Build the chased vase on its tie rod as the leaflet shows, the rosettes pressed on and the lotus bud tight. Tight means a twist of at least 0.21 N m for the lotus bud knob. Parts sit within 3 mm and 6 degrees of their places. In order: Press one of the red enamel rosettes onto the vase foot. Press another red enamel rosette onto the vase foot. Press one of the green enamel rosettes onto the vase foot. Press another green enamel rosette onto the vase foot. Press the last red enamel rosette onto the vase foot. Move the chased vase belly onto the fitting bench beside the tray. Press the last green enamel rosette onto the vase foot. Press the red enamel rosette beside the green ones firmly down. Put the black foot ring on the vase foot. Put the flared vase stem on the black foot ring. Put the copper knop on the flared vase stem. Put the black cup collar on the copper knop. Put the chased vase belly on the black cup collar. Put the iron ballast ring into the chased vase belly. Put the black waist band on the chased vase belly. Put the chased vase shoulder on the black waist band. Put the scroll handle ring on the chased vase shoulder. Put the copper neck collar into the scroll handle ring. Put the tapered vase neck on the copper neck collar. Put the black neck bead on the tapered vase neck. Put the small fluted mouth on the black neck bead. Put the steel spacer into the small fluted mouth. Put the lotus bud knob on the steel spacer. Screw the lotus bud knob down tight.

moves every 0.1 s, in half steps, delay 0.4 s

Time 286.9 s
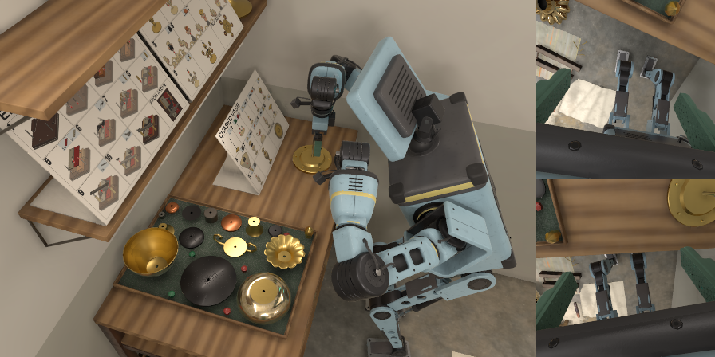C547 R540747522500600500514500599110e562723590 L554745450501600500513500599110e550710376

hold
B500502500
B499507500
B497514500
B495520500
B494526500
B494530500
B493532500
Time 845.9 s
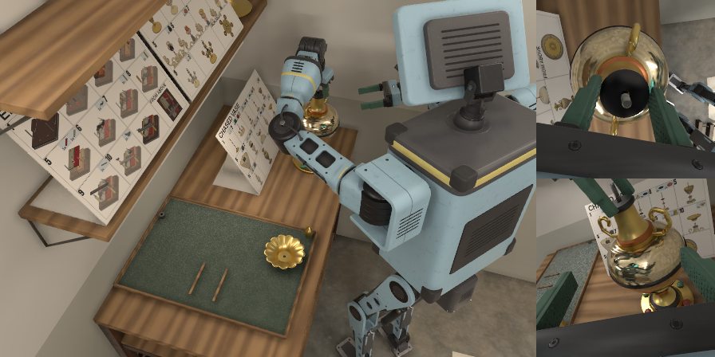C547 R579734565403525503509520598109e696759542 L543733570517596523580500439050e514705487

hold
hold
L500500500
hold
hold
hold
L500500500500500500515
L500500500500500500513
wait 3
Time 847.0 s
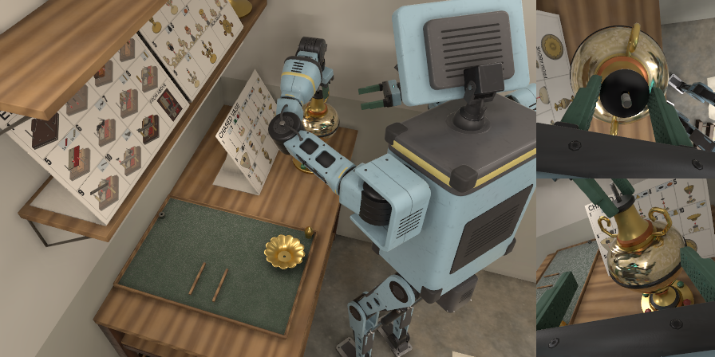C547 R579734565403525503509520598109e696759542 L543733570517596523580500439050e514705487

hold
L500496500
L497484497
L494470490
L487460479500498497500
L480458465498496494500
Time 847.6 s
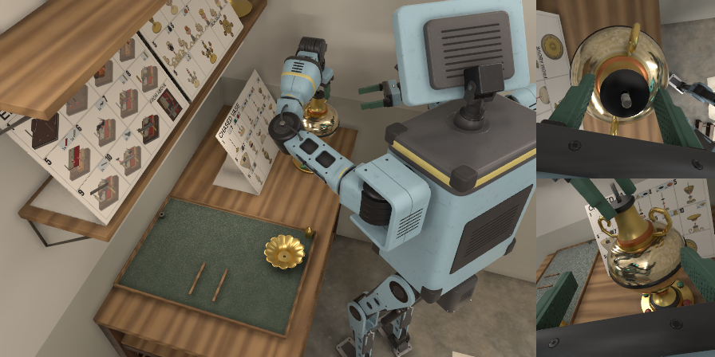C547 R579734565403525503509520598109e696759542 L543733570517596523580500439063e514704487

L470460441496492490500
L464470423495490486497
L460486418495488483507
L461500420494488481496
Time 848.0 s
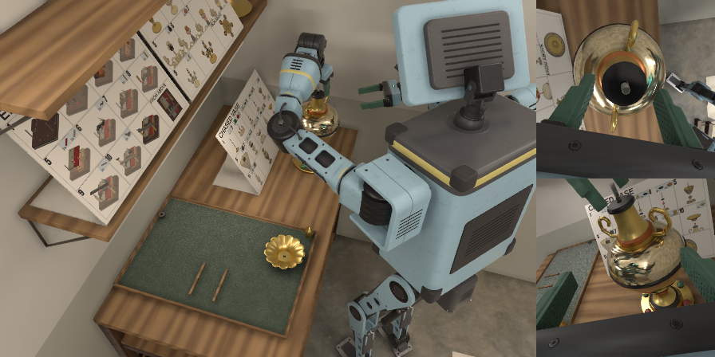C547 R579734565403525503509520598109e696759542 L541726567519596523580499440063e511702484

L463510418493486480500
L469514431493488483500e460522434
L484510464
L496502490
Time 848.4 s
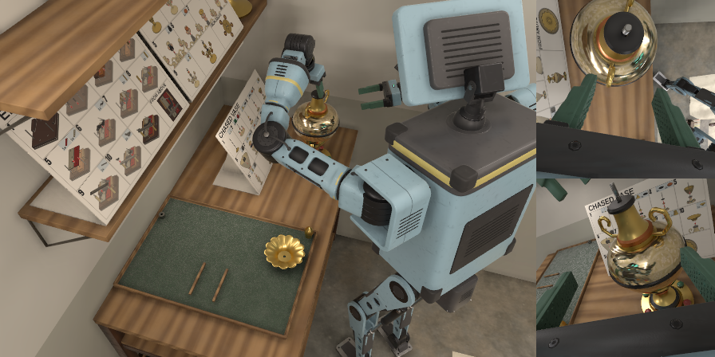C547 R579734565403525503509520598109e696759542 L534721551527594522584489447060e499706471

L501502502499500498500
hold
hold
hold
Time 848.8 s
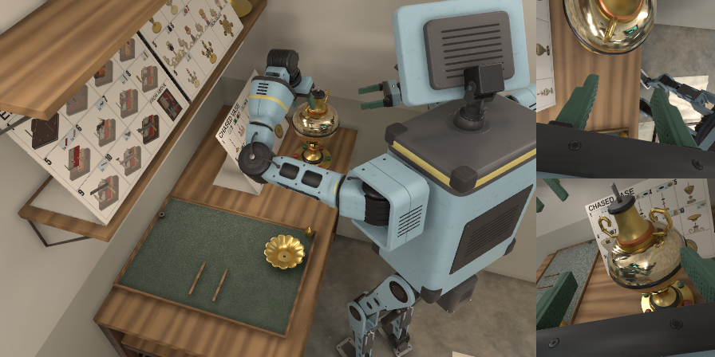C547 R579734565403525503509520598109e696759542 L528722539534592521586479453056e494709462

hold
hold
hold
L487510467498494491496
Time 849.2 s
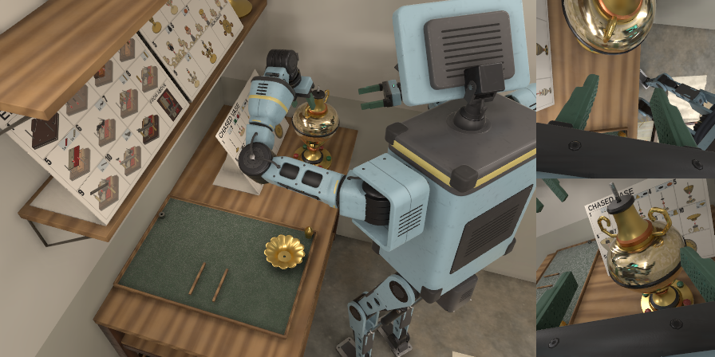C547 R579734565403526503509520598109e696759542 L528723540535591521586478453056e494709462

L473520433494490484491
L464526420494486481500
L465528424496486480497
L467530426494486478500
L468528427493486480497
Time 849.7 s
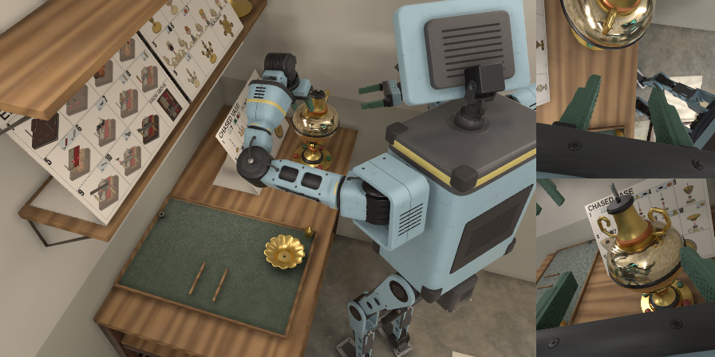C547 R579734565403525503509520598109e696759542 L526725533539590520586472457047e490712455

L468530427493486480500
L469534429493486480497
L469538429493486480500
L469540429494486478500
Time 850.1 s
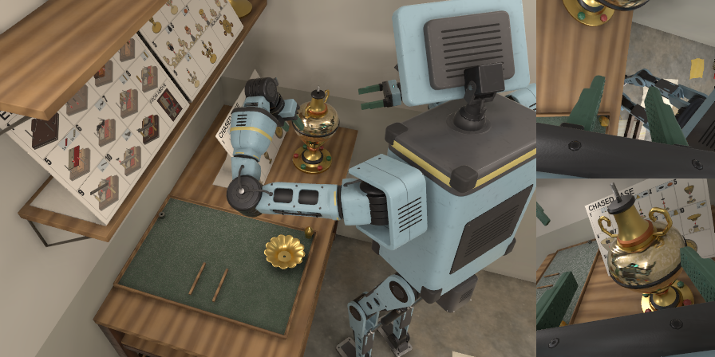C547 R579734565403525503509520598109e696759542 L520730518549585522585460467041e486717439

L469544429494486478500
L470546430493484480494
L472548432493484480500
L472548432494486478500
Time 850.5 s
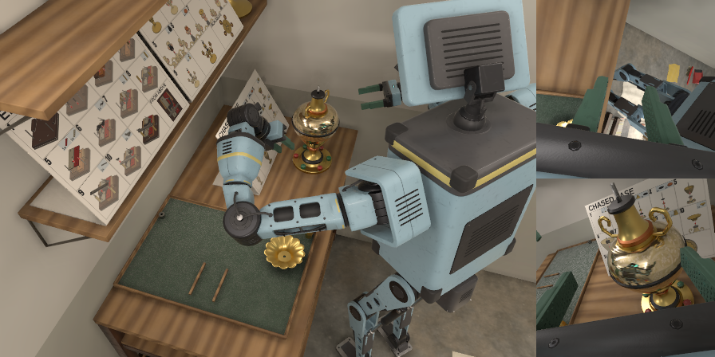C547 R579734565403525503509520598109e696759542 L512739501560576524580444479038e486719413

L472546434494486478500
L472548434493486480495
L474550435493486480500
L474548435494486481500
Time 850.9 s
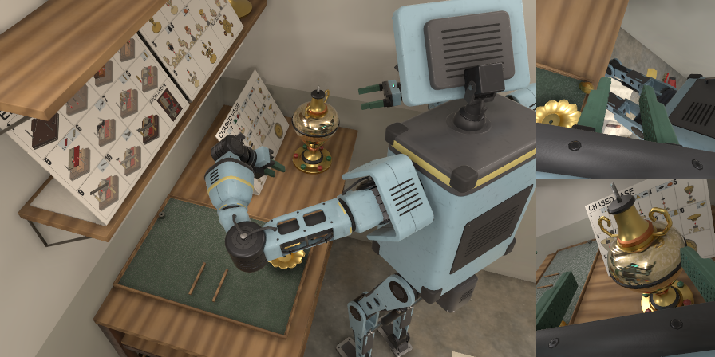C547 R579734565403525503509520598109e696759542 L507748487567568528573432490032e488714399

L472550429494488484500
L469552426494488484500
L468554424494488484500
L470556423494490484500
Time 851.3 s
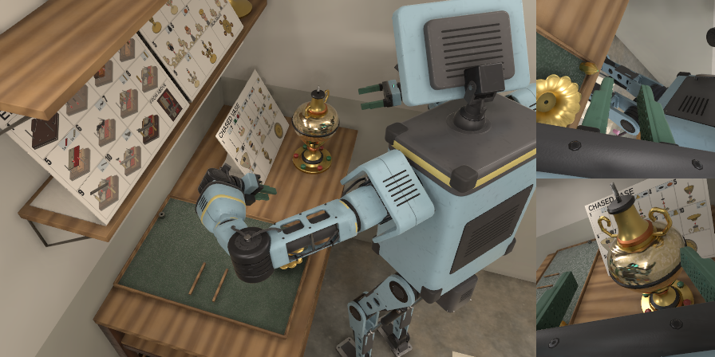C547 R579734565403525503509520598109e696759542 L500760471575557534560420501027e491704386

L471560424495490483500
L473560430497488484500
L478560439495488486500
L485560452494490487500
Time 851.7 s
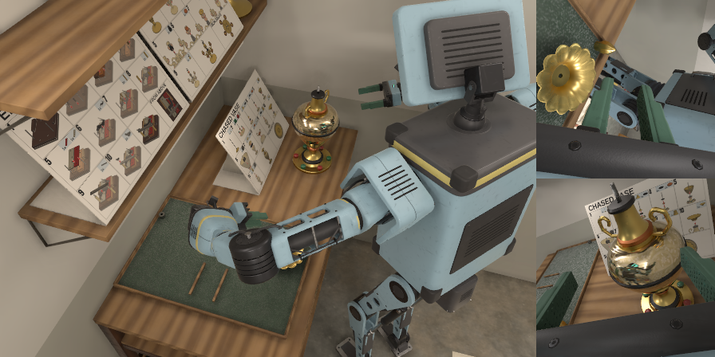C547 R579734565403525503509520598109e696759542 L493771454578549538550414510027e492702384

L492562473494492487500
L501562489495492488500
L517558504e502546517
L530550516499498498500
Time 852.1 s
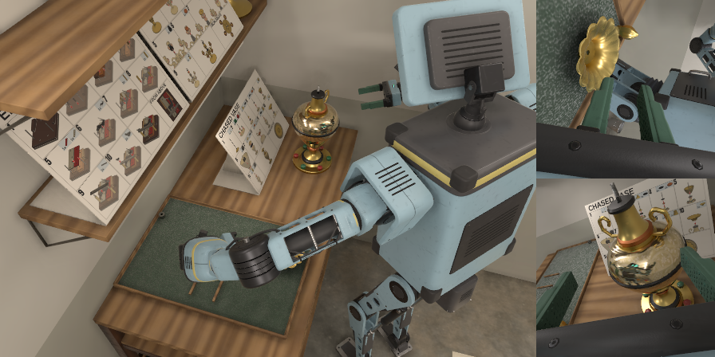C547 R579734565403525503509520598109e696759542 L489784441580541544538409516027e492710385

L528536520
L525530513
L512512508
hold
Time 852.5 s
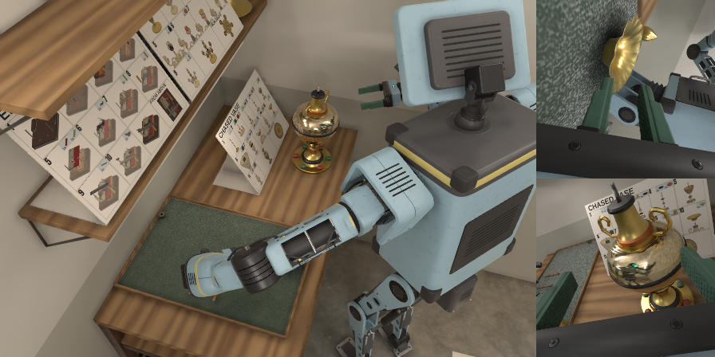C547 R579734565403525504509520598109e696758542 L491796441580538546533407519027e493720388

hold
L500500500
L503502500
L504502502
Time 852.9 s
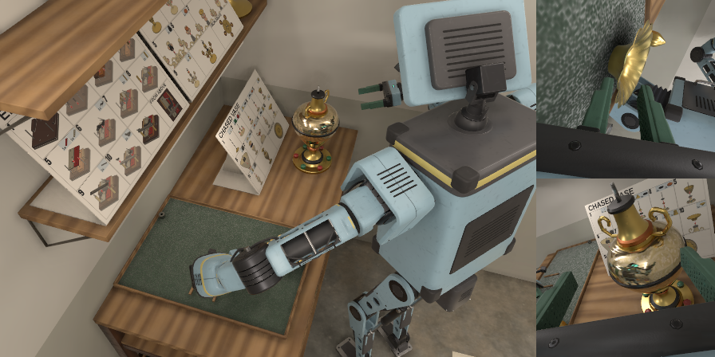C547 R579734565403525503509520598109e696759542 L495800443580538546532407520027e493722389

L507504502502500499500
L508504503
L510504505
L508504506
L510504505
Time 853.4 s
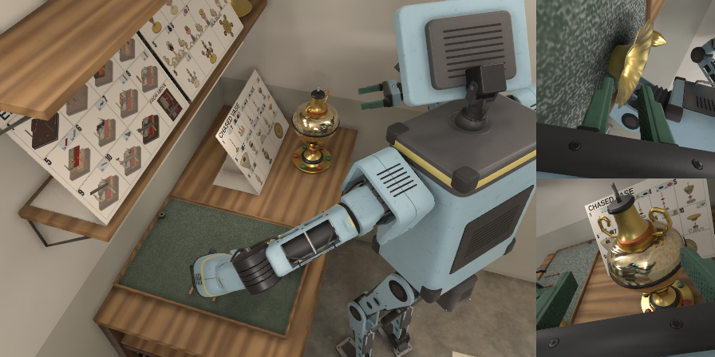C547 R579734565403525503509520598109e696759542 L495801443580538546532408520027e493722389

L510504505
L510504505
L510504505
L508504506
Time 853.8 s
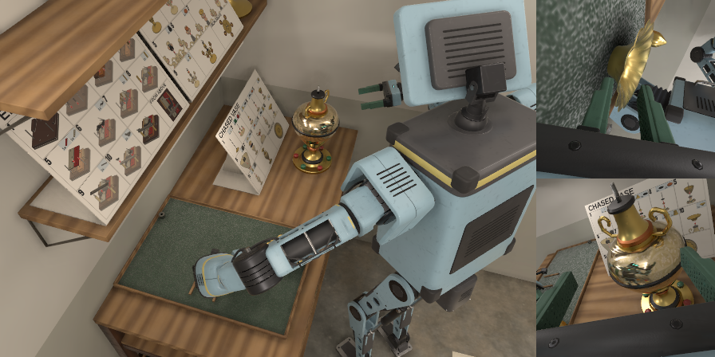C547 R579734565403525503509520598109e696759542 L497802444580537546532407519027e494722389

L508504506
L510504505
L510504505
L510504505
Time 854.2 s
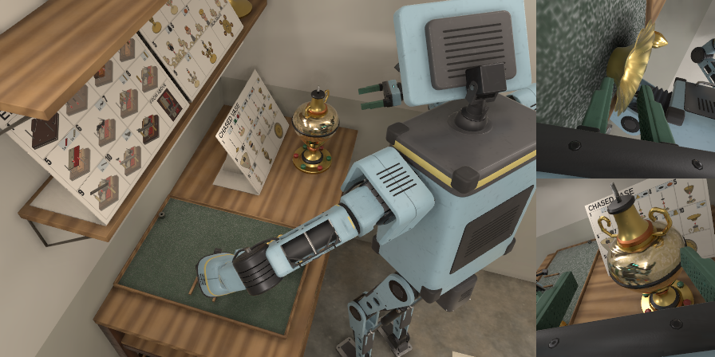C547 R579734565403525503509520598109e696759542 L499802445580537546532407519027e494723388

L510506505
L508506506
L508504506
L505502503
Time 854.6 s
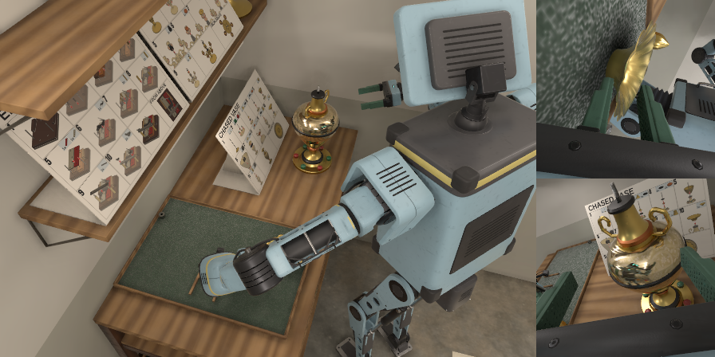C547 R579734565403525503509520598109e696759542 L501803447580537546532407519027e494723388

hold
hold
L500500500500500500495
hold
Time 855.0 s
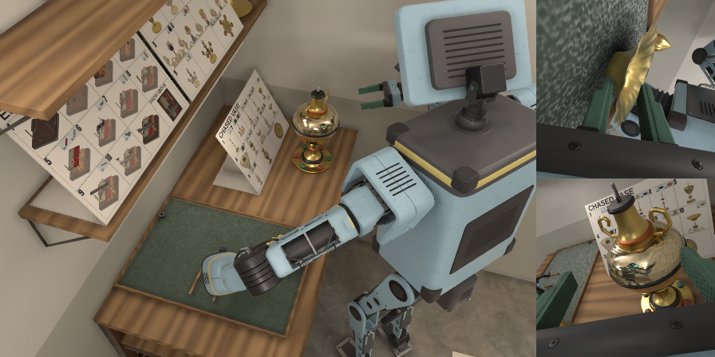C547 R579734565403525503509520598109e696759542 L503804448580537546532407519027e494724389

L500500500500500500496
hold
L500500500500500500496
hold
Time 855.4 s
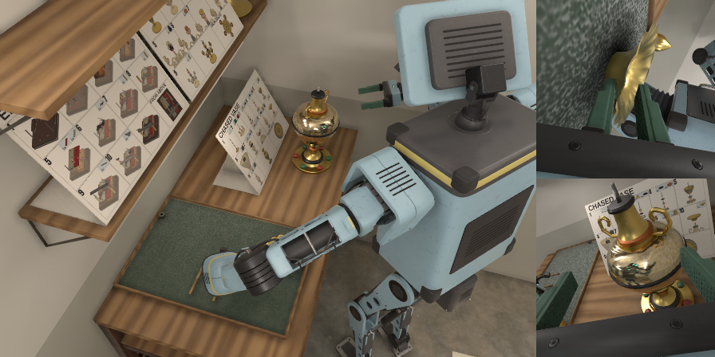C547 R579734565403525503509520598109e696759542 L503804448580537546532407519022e494724389

L500500500500500500496
hold
hold
hold
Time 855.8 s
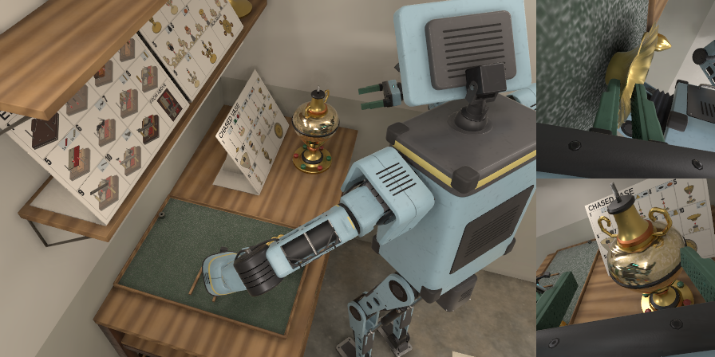C547 R579734565403525503509520598109e696759542 L503805448580537546532407519014e494724389

hold
hold
L500498500500500500503
L500498500500500500503
L500500500500500500503
L500500500500500500495
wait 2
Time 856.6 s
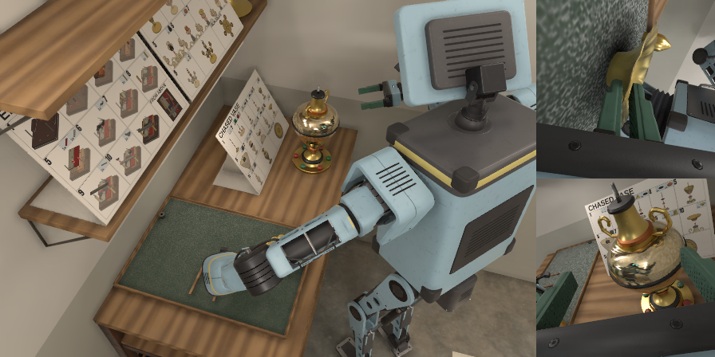C547 R579734565403525503509520598109e696759542 L503804448580537546532407519012e494723388

L500500500500500500495
hold
hold
hold
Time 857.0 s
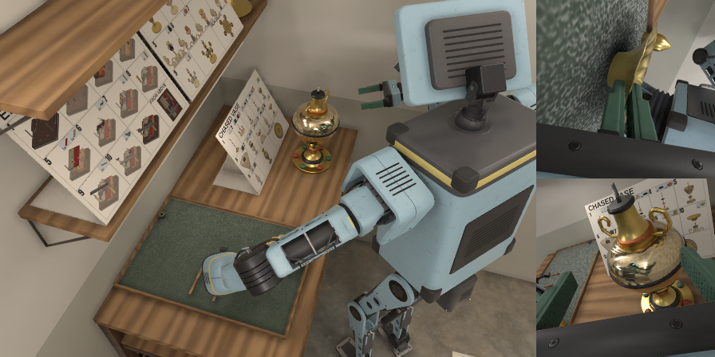C547 R579734565403525503509520598109e696759542 L503804448580537546532407519005e494723388

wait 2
L500494500
L500486500
L498480501
L498474501502500499500
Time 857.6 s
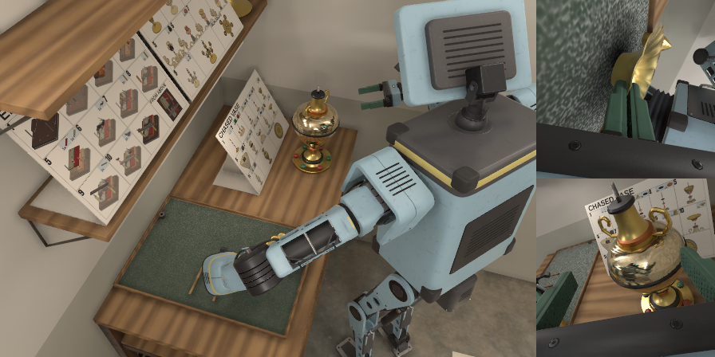C547 R579734565403525503509520598109e696759542 L503804448580538546532407520002e494723388

L496468501
L494464502
L494462505
L497462508
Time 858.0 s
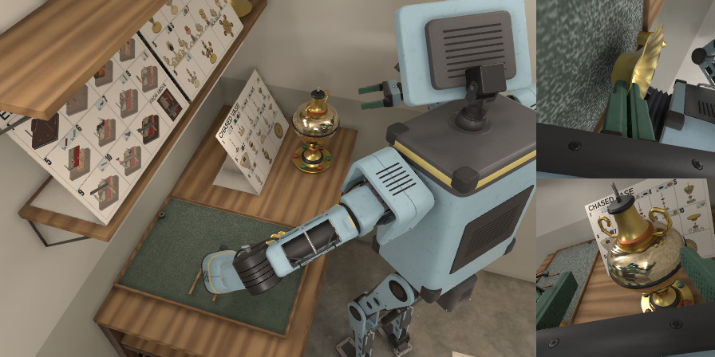C547 R579734565403525503509520598109e696759542 L503800448580538546532407519002e493720387

L496464511
L495466512
L495470512
L496474511
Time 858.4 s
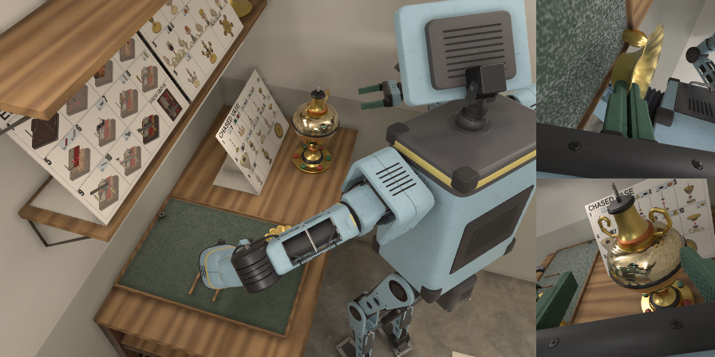C547 R579734565403525503509520598109e696759542 L502794449580538546532407519002e493716386

L497480508
L498486507
L500492503
hold
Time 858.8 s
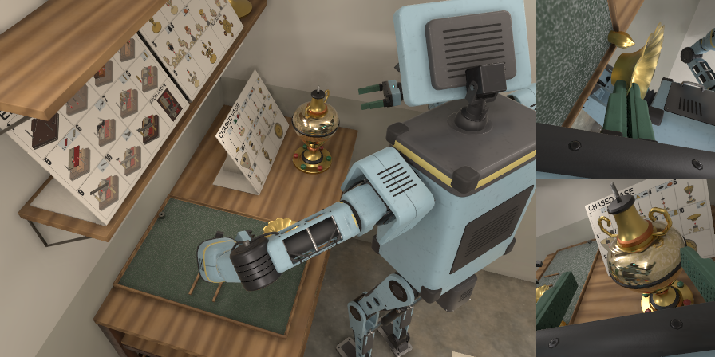C547 R579734565403525503509520598109e696759542 L501786452580538546532407519002e492710385

hold
hold
L501490504
L502476509
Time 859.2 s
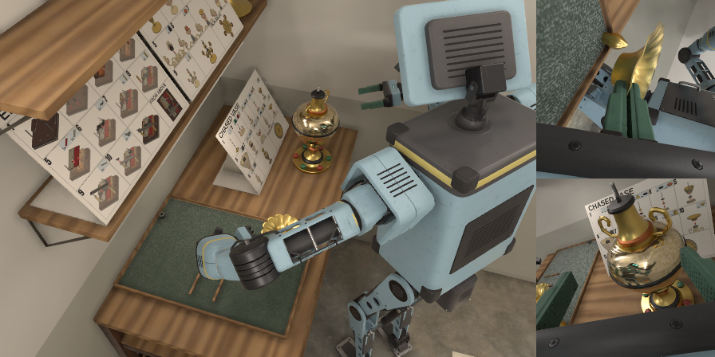C547 R579734565403525503509520598109e696759542 L501784452580537546532407519002e492709385

L502458517
L503444521501500502500
L504434529
L502428533503498500500
L503426537503498500500
